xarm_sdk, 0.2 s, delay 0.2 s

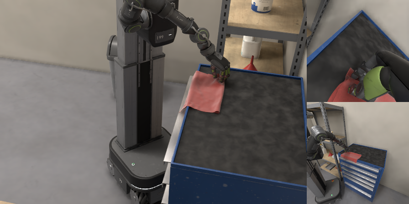R 443 76 977, -2 -2 -100, 77 63 -3, 15, tips 16 32 113, 25 59 112, 6 68 114, -11 66 112, -27 61 99. Camera 1634 -1031 1976, -68 44 -58, 53 85 2
arm.set_servo_cartesian([442.8, 76.2, 976.7, -178.4, 0.0, 129.4])
arm.set_gripper_position(150)
arm.move_thumb(15.9, 32.5, 113.4)
arm.move_index(24.7, 59.0, 111.9)
arm.move_middle(6.2, 67.8, 113.7)
arm.move_ring(-11.3, 65.8, 111.8)
arm.move_little(-27.4, 61.4, 99.3)

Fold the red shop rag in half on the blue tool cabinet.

arm.set_servo_cartesian([447.0, 80.3, 975.5, -180.2, -0.1, 129.4])
arm.set_gripper_position(22)
arm.move_thumb(15.8, 40.7, 113.5)
arm.move_index(24.8, 53.6, 110.3)
arm.move_middle(6.1, 60.7, 114.0)
arm.move_ring(-11.3, 56.7, 110.8)
arm.move_little(-28.0, 53.7, 98.1)
